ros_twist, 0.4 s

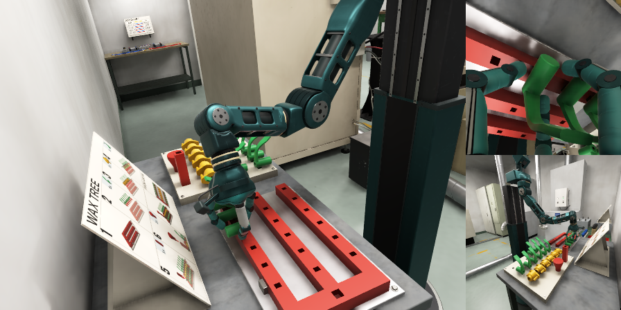R 538 138 912, -2 -11 -99, 0 -99 11, 51, tips 0 -32 153, 30 17 154, -30 17 153. Base. Camera 688 685 1369, -26 -86 -44, -93 34 -13

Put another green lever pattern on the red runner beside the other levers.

twist: {linear: {x: 0.013, y: 0.002, z: 0.057}, angular: {x: -0.07, y: -0.13, z: 0.10}}
gripper: {position: 0.048}
thumb: {thumb_x: 0.000, thumb_y: 0.002, thumb_z: -0.001}
index: {index_x: -0.005, index_y: -0.003, index_z: -0.002}
middle: {middle_x: 0.005, middle_y: -0.004, middle_z: 0.000}
cmd_vel: {linear: {x: 0.000, y: 0.000}, angular: {z: 0.000}}
